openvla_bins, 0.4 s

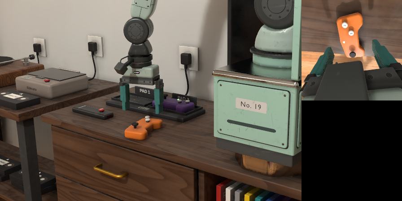R -24 19 1437, 4 96 28, 91 9 -42, 94. Camera 487, -4 -96 -27

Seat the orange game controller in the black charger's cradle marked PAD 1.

128 130 128 128 129 128 255
